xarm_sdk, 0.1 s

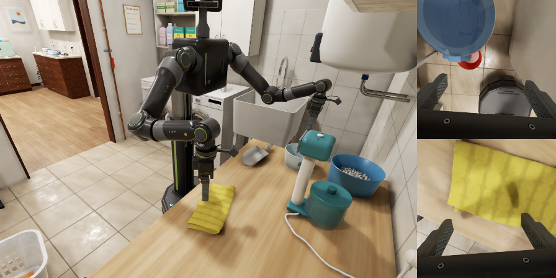R 459 -507 941, 3 -4 -100, 58 -81 5, 98. L 641 234 974, 0 0 -100, 0 -100 0, 110. Camera 777 -953 1416, -51 72 -47, 81 58 3
right.set_servo_cartesian([459.0, -506.5, 940.6, 177.3, -0.2, 35.6])
right.set_gripper_position(754)
left.set_servo_cartesian([640.6, 234.3, 974.3, -179.9, 0.1, 0.0])
left.set_gripper_position(850)

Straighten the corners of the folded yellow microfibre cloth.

right.set_servo_cartesian([458.9, -499.9, 940.0, 176.9, -0.5, 44.1])
right.set_gripper_position(659)
left.set_servo_cartesian([640.9, 233.9, 974.1, -179.9, 0.0, 0.0])
